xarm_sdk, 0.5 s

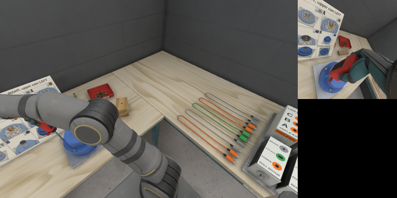R 509 213 247, -3 3 -100, 56 -83 -4, 36, tips 11 14 104, 20 62 105, 5 63 106. Base. Camera 1 106 670, 52 -47 -71, -67 -75 0
arm.set_servo_cartesian([508.9, 213.2, 247.1, -177.4, 0.4, 33.9])
arm.set_gripper_position(377)
arm.move_thumb(10.8, 13.9, 104.3)
arm.move_index(19.6, 61.6, 105.4)
arm.move_middle(5.5, 62.9, 105.5)
base.move(0.0, 0.0, 0.0)

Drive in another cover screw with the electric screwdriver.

arm.set_servo_cartesian([538.3, 192.8, 244.8, -177.6, 0.0, 34.1])
arm.set_gripper_position(218)
arm.move_thumb(14.1, 49.9, 91.4)
arm.move_index(18.3, 42.5, 99.5)
arm.move_middle(4.7, 44.9, 98.6)
base.move(0.0, -0.1, 0.0)
